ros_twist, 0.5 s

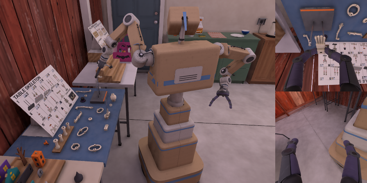R -112 -325 54, -65 56 -51, 74 62 -26, 126, tips 0 -74 146, 0 74 147. L 323 554 228, 12 44 -89, -96 28 1, 16, tips 0 16 146, 0 -16 146. Base. Camera -1024 586 881, 82 -23 -53, -27 -96 -1

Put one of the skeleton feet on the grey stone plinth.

right_twist: {linear: {x: 0.000, y: 0.000, z: 0.000}, angular: {x: 0.00, y: 0.00, z: 0.00}}
right_gripper: {position: 0.126}
right_thumb: {thumb_x: 0.000, thumb_y: 0.000, thumb_z: 0.000}
right_index: {index_x: 0.000, index_y: 0.000, index_z: 0.000}
left_twist: {linear: {x: 0.024, y: -0.003, z: -0.023}, angular: {x: -0.01, y: -0.01, z: -0.05}}
left_gripper: {position: 0.002}
left_thumb: {thumb_x: 0.000, thumb_y: 0.007, thumb_z: 0.003}
left_index: {index_x: 0.000, index_y: -0.013, index_z: 0.006}
cmd_vel: {linear: {x: 0.000, y: 0.000}, angular: {z: 0.000}}
